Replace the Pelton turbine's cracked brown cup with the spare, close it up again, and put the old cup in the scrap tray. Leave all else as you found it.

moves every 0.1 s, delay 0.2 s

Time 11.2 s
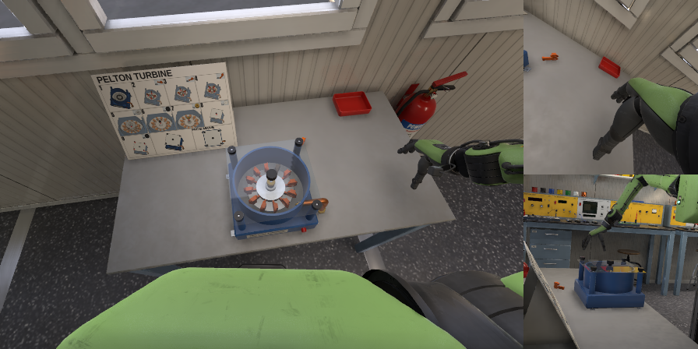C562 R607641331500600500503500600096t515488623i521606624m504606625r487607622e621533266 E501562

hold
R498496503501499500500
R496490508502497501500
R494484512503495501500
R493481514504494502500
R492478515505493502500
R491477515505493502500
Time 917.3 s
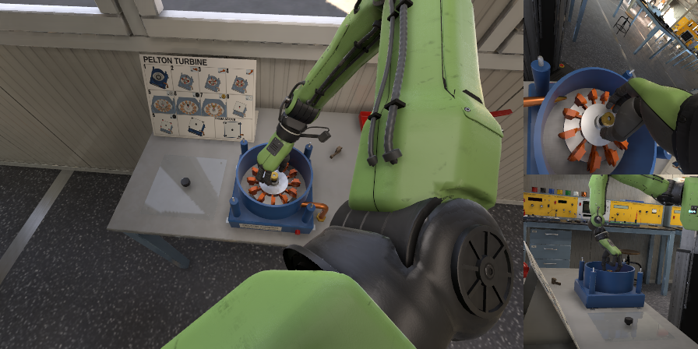C557 R510641339505599509427510433040t515519624i524574626m506574625r490540566e549524341 E463557

hold
hold
Rt500505500i500494500m500495500
hold
Rt500505500i500494500m500495500
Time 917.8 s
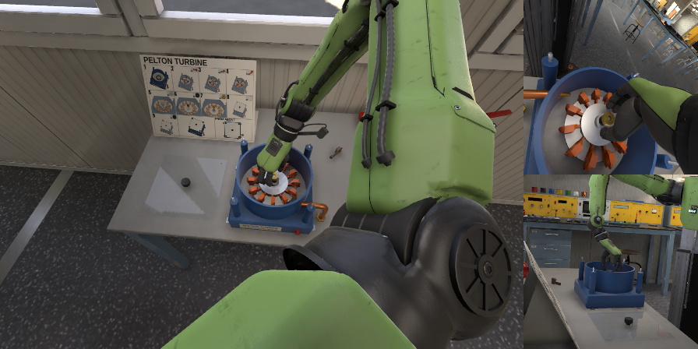C557 R510641339505599510431510428040t515520624i524574626m506574625r490540566e547524341 E463557

Rt500504500i500494500m500495500
Rt500504500i500494500m500495500
Rt500504500i500494500m500495500
Rt500505500i500494500m500495500
Rt500505500i500499500m500500499
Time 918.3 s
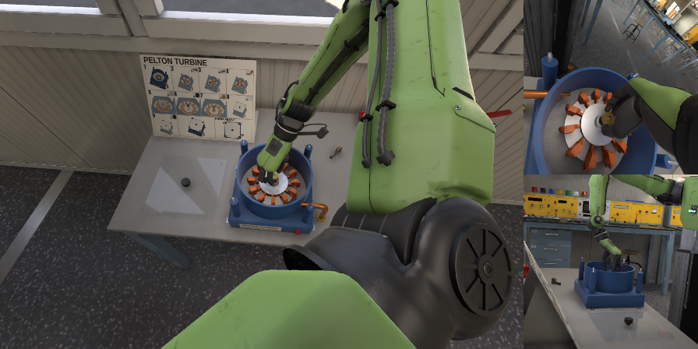C557 R510641339505599510431511428024t515526624i524565626m506566625r490540566e547524341 E463557

Rt500505498i499495498m500497498
Rt501516495i498491497m500492497r500500498
Rt502524491i497486495m499487495r500500497
Rt502518494i498488496m499490496
R500500500500503500500r500500497
R500500500500508500500r500500497
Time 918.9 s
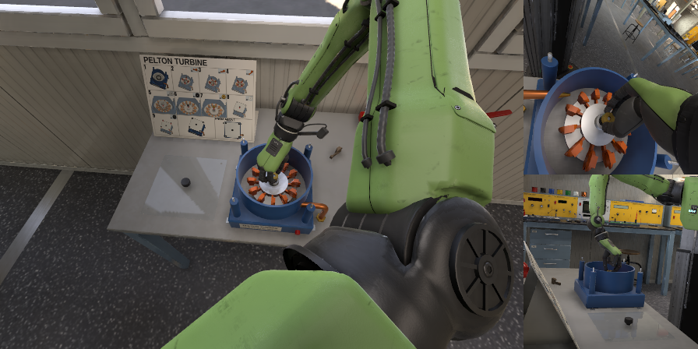C557 R510641339505599510431510428018t515530624i524562626m506563625r490540563e547524341 E463557

R500500500500511501500t501518494
R500499500500513502500t502519494r500500497
R500499500500514502500
R500499501500515501500t503520493i498488496m500490496r500501497
R500499501500515501500t504521493m500489496
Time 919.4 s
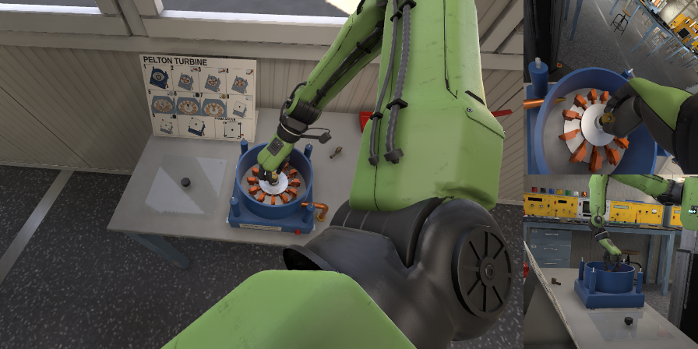C557 R510641339505600509418509443017t514531624i524562626m505564625r490541559e555525340 E463557

R500499501500515502500t504522492i497487495r500501498
R500499500499516502500t504523492i497486495m500488495r500501499
R500500501498516502500t504525490i496485494m500487494r500501499
R500500501498517503500r500501499
R499500501498517503500i497484494
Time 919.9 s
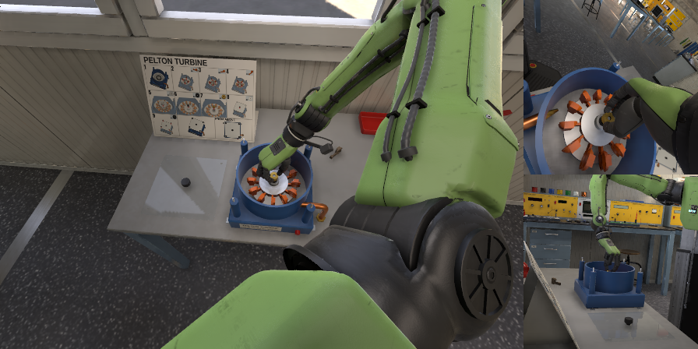C557 R510641339504600505405506468016t514531624i525562626m506564625r490542556e565528337 E463557

R500500501497517503500
R500501501497517502500
R500501501497517502500
R500502501497518502500
R500502501499518501500
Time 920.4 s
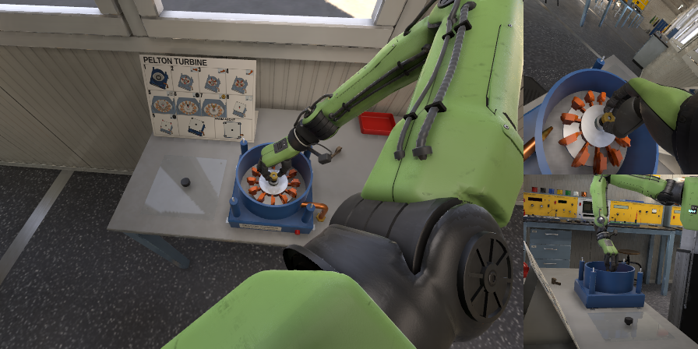C557 R509641340500600500400500499016t514531624i525561625m506563625r490543556e574533333 E463557

R499502500501518500500
R500502500503518499500
R500501500502518499500t506526490
R501500501500517499500
R501499501498517500500
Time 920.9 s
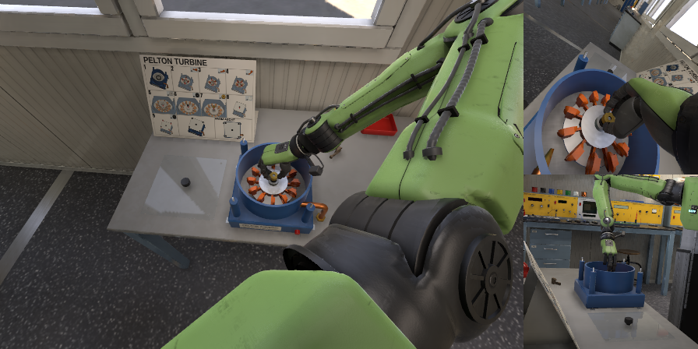C557 R509641340500600501405500532016t514530624i525560625m506562624r490543556e580537330 E463557

R501499501497518501500
R501499501496518500500
R500498501496517499500
R500499501496516497500
R499499501497516496500
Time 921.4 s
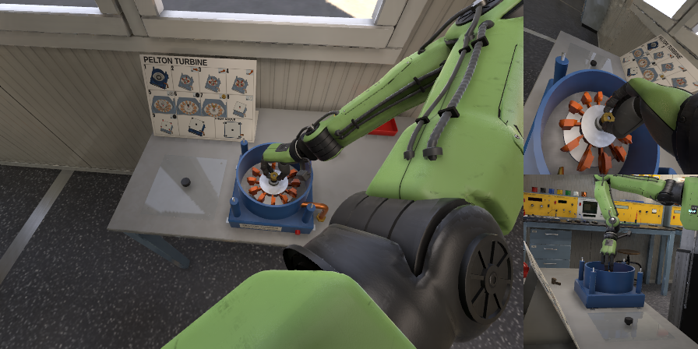C557 R509641340500600496418502558016t516531624i525561626m506563625r490543556e580537330 E463557

R499499500498516496500
R499499500500515496500
R499499500502515496500
R499500499503515497500t502525490i496483493
R499501499503514499500
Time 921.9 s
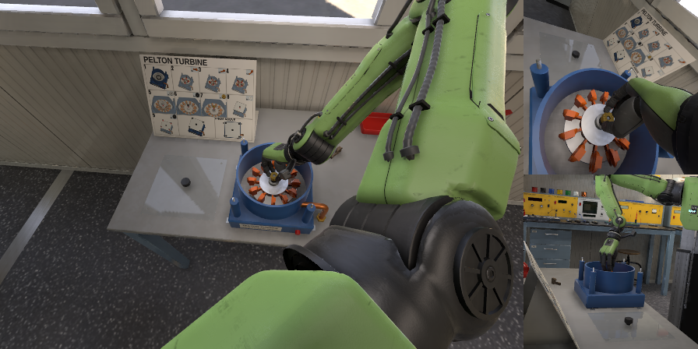C557 R509641340505600493441508580016t517531624i525562626m506562625r490543556e562529338 E463557

R500501500503513500500
R501501500503513501500
R501501500503510502500
hold
Rm500489496
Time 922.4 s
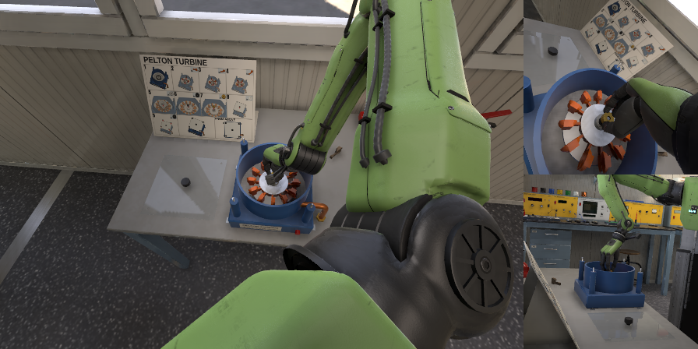C557 R509641341502600498461503592016t516531624i526561625m506562625r490543556e547528343 E463557

R500501500500500500500
hold
hold
hold
Rt501513496i497492497m500495498
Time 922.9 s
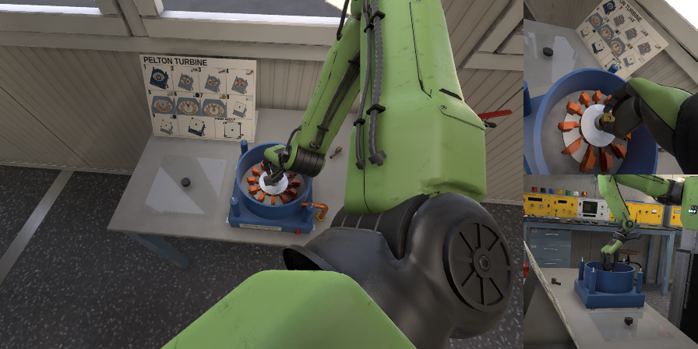C557 R509641341502600498462503593019t515529624i526562626m506563625r490543556e546528343 E463557

Rt500499500i500499500m500499500
Rt500499500i500501500m500501500
Rt500498500i500503500m500503500
Rt500497500i500504500m500504500
Rt500493500i500510500m500509500r500499502
R500500500t500491500i499511500m500509500r500499505
Rt500494500i499508499r500499506
Ri499503500r500499506
Ri499500500r500499505
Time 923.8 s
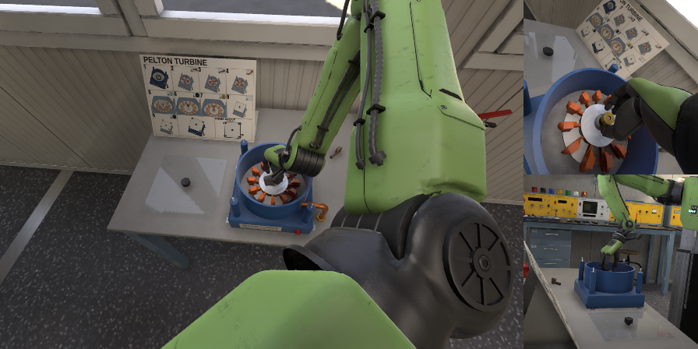C557 R509641340502600498462503593037t515521624i525573625m506573625r490542559e546528343 E463557

R500499500499497499500r500499504
R499499500498492498500
R499499501497489498500
R500499501496487499500
R500498501496486500500
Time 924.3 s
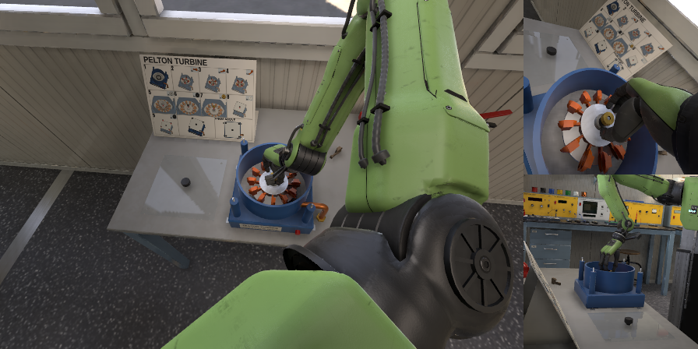C557 R509641340504600496456505589040t515519624i524574625m506574625r490540566e550528342 E463557

R500499500497485501500
R501500500498485503500
R501500500499485504500
R502500499501485505500
R501500499502484504500
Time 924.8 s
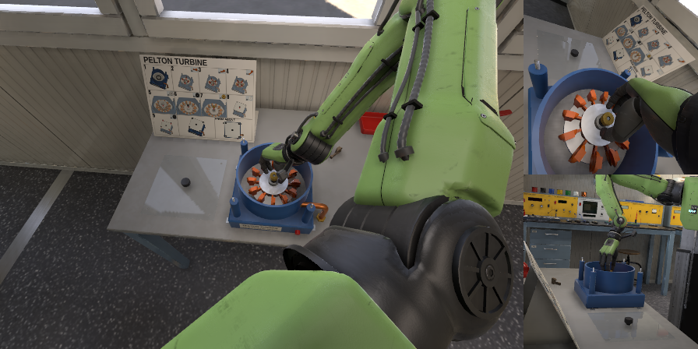C557 R509641340504600492434508574040t515519624i524574625m506574625r490540566e569531335 E463557

R500500499503483503500
R499501499504483502500
R499502499505483501500
R500502499504483499500
R500501499503483499500
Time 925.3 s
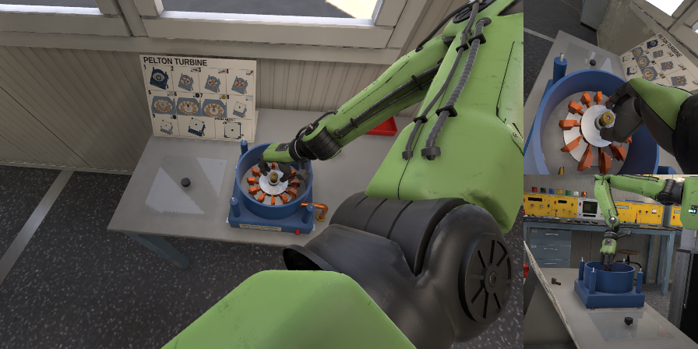C557 R509641340500600498414501551040t515519624i524574625m506574625r490540566e581538329 E463557

R499501499501482500500
R499501500499482501500
R500500500497482501500
R500499500497483501500
R500498500499483500500
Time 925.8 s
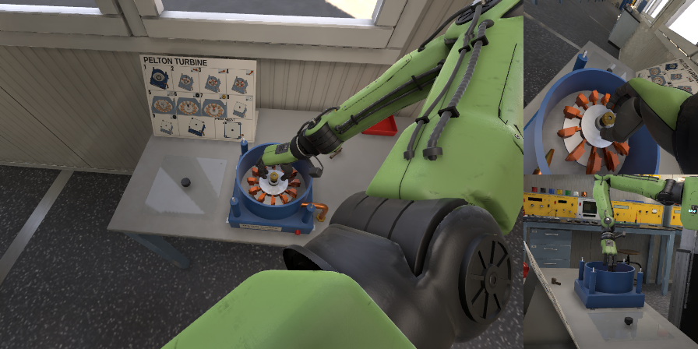C557 R509642340500600500402500521040t515519624i524574625m506574625r490540566e578536331 E463557

R500498500502483498500
R500498500503483498500
R500499499503482498500
R500499499503482497500
R500499500503483497500
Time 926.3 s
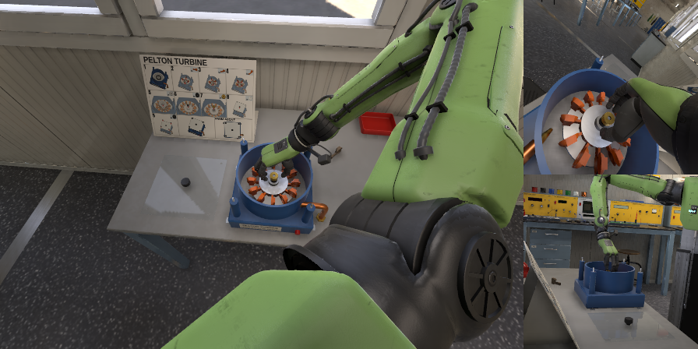C557 R510641339501600501400501492040t515519624i524574625m506574625r490540566e573532334 E463557

R499499500502484497500
R500500500502484498500
R500500499502484498500
R500500499501485498500
R500500500501485498500
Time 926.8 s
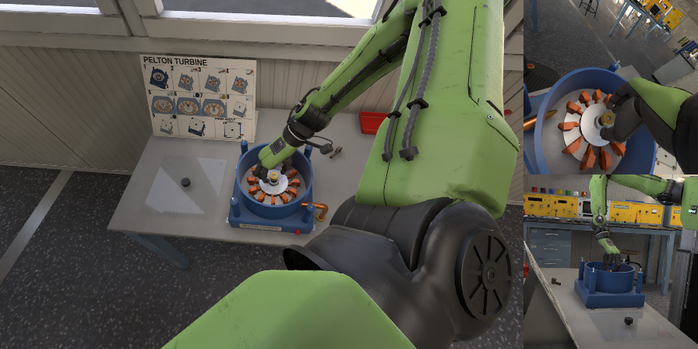C557 R510641339504600507408507462040t515519624i524574625m506574625r490540566e562527338 E463557

R499500500500485498500
R500500500500486498500
R500500499500487499500
R500500500500487499500
R500500500499490499500
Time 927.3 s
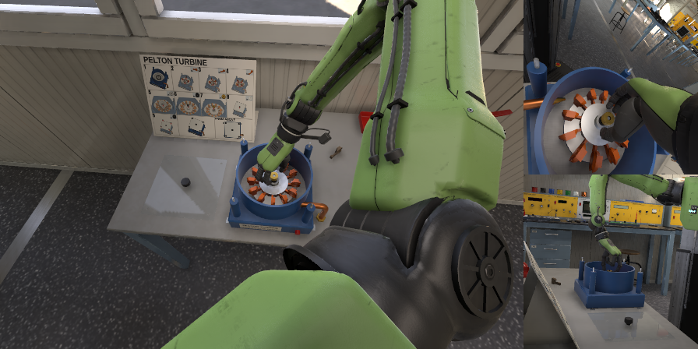C557 R510641339505599509423510436040t515519624i524574625m506574625r490540566e551524341 E463557

hold
hold
hold
Rt500504500i500495500m500496500
hold
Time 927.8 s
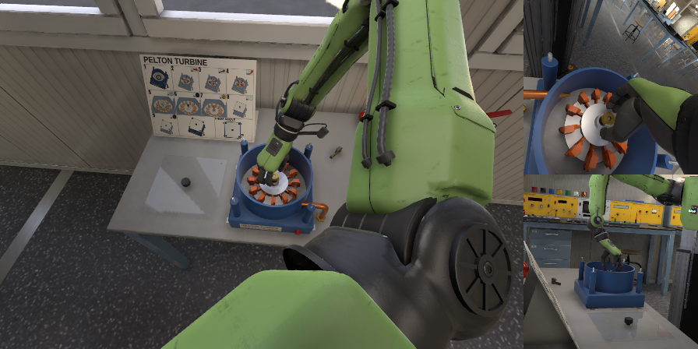C557 R510641339505599509431510428040t515519624i524574625m506574625r490540566e547524341 E463557

Ri500495500m500496500
Rt500503500i500495500m500496500
Ri500495500m500496500
Rt500503500i500495500m500496500
Ri500495500m500496500
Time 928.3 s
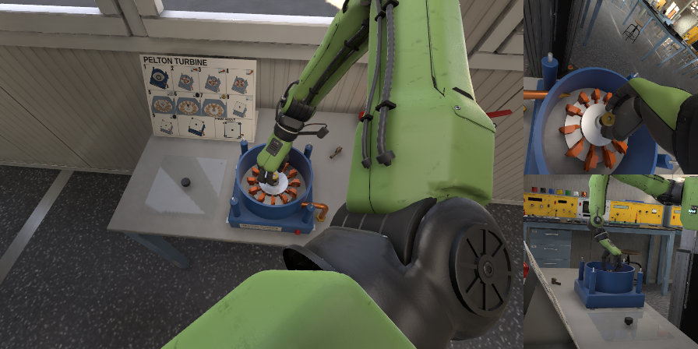C557 R510641339505599509431510428029t515524624i524567625m506568625r490540566e547524341 E463557

Rt500503500i500495500m500496500
Rt500503501i500499500m501500500
Rt499503501i500501500
R500500501t499504500m500501500
Rt500506500
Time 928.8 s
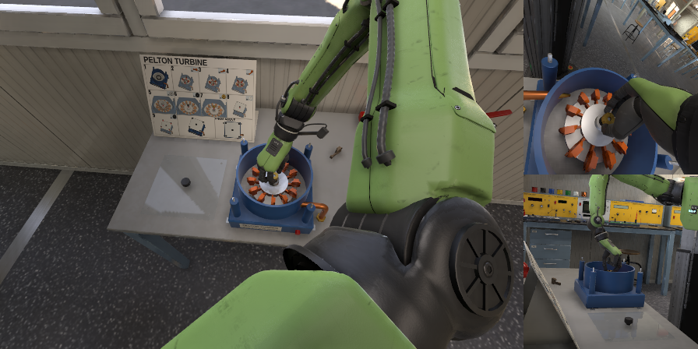C557 R510641339505599509431510428022t516527624i524563626m506565625r490540566e547524342 E463557

R500500500501503500500t500506498i499495499m500497499
R500500500501507500500t501516495i498489497m500491497r500500498
R500499500501511501500t502525490i497485495m499487495r500500497
R500499500500513501500t503527489i497484494m499487494
R500499500500514501500t504527489m499487494r500500497
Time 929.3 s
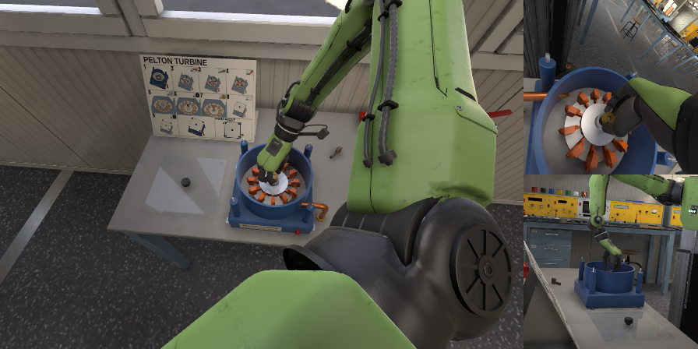C557 R510641339506599509426510433018t515531624i524562626m507565625r490540565e551524341 E463557

R499499501500515502500r500500497
R499499501500515502500t504526490
R499499500499516502500r500500497
R499499500499516502500
R499499501498516503500
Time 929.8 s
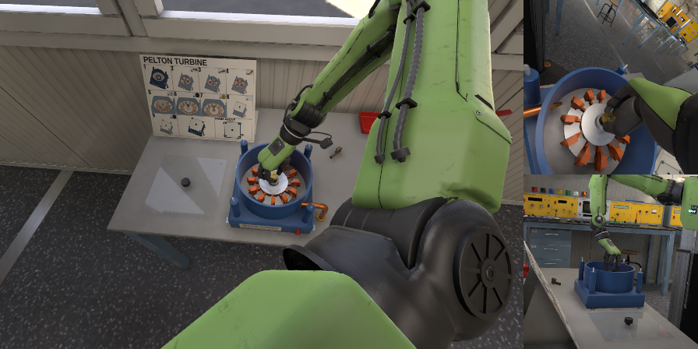C557 R510641339505600508411508455017t515532624i524562626m505564625r490540560e560527338 E463557

R499499501498516503500m500487495r500501498
R499499501498517502500
R499500501497517502500
R499500501497518503500r500501499
R499500501497518503500
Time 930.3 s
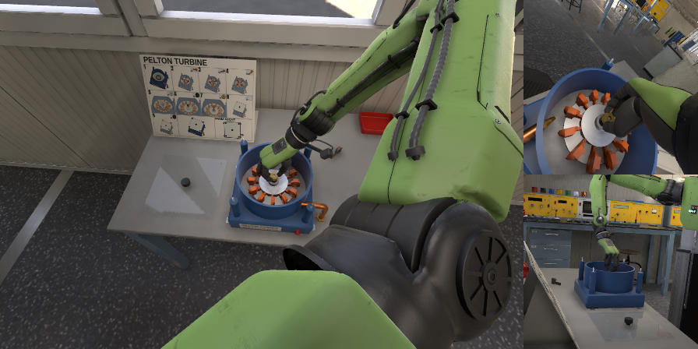C557 R510641339503600503401503483017t514531624i524562626m505564625r490541557e570531335 E463557

R499501501497518502500
R499502501499518501500
R499502501502518499500
R499502500503518499500
R500501501502518499500
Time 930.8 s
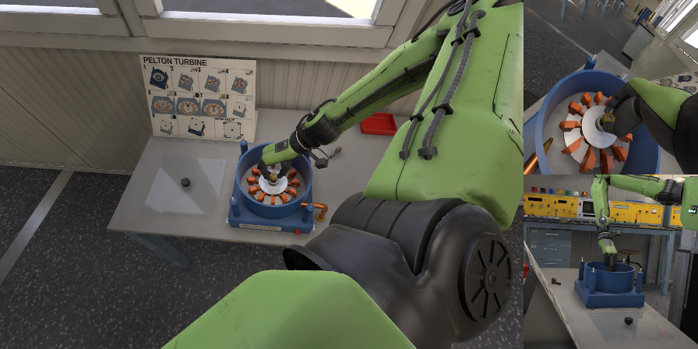C557 R509641340499600499401500516016t514531624i523561625m505563625r490542556e578535331 E463557

R501500501500518500500
R501499502499518500500t507528489r500501499
R501499502497518501500
R501499503496518500500
R501499503496517499500
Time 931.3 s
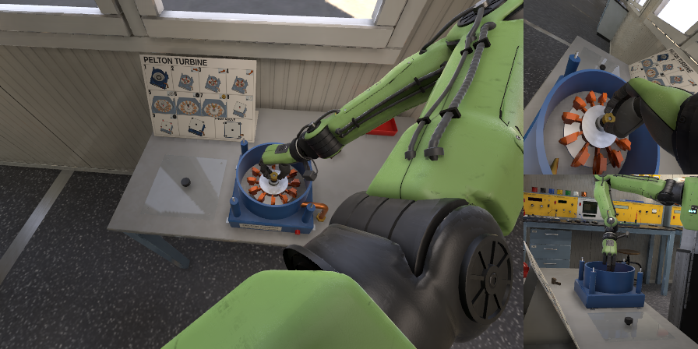C557 R509641339500600500411501546016t512531624i524561625m506563625r490543556e581538329 E463557

R500499503496517497500
R500499503497517496500
R500500502499517495500t508526490i497485494m500487494
R500500502501517495500
R500500502502516496500
